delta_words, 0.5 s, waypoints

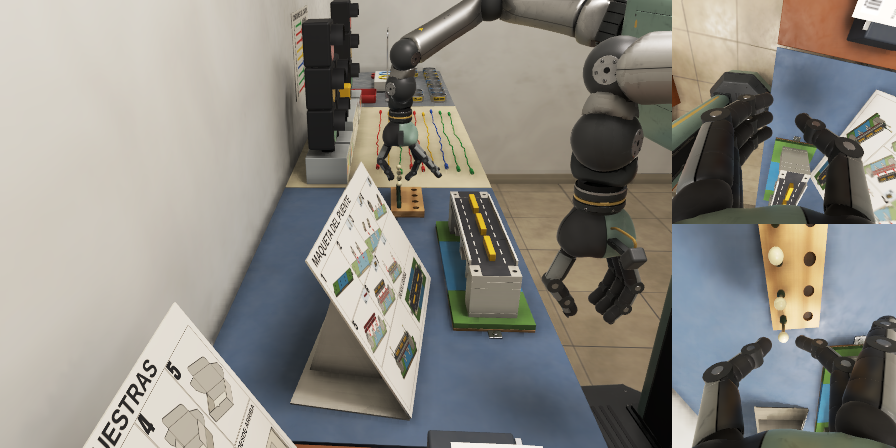R 154 522 1405, 1 100 0, 100 -1 -8, 27, tips 0 -24 144, 23 99 133, 0 21 146, -23 100 132. L 328 434 641, 6 100 0, -100 6 -2, 25, tips 0 22 145, 23 -21 147, 0 -21 147, -23 -21 147. Base. Camera 636, -1 43 90, 100 3 0

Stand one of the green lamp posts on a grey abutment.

R left 1 down 36 tipaway 0 open 2t500499501i500504496m500502500r500503497 L right 0 tipaway 0 open 1t500501500i500500501m500500500r500500500 B500500500
